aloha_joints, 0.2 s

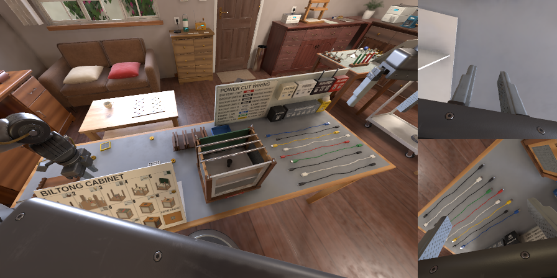R joints 142 33 -132 89 -84 41 132, 520 -360 1233, 0 0 -100, 0 100 0, 110. L joints 110 94 -128 114 -75 -8 45, 291 577 882, 0 -1 -100, 90 44 0, 32. Torso joints 765. Base. Head 12 50. Camera 126 16 1456, 63 13 -77, 21 -98 0
[1.929, 1.639, -2.225, 1.981, -1.304, -0.134, 0.781, 0.29, 2.481, 0.581, -2.300, 1.559, -1.467, 0.723, 2.307, 1.00, 0.765, 0.000, 0.000, 0.000, 0.207, 0.874]

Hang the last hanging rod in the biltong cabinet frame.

[1.738, 1.728, -2.057, 1.827, -1.266, -0.102, 0.540, 0.29, 2.481, 0.578, -2.302, 1.554, -1.469, 0.725, 2.302, 1.00, 0.763, 0.000, 0.000, 0.000, 0.206, 0.874]
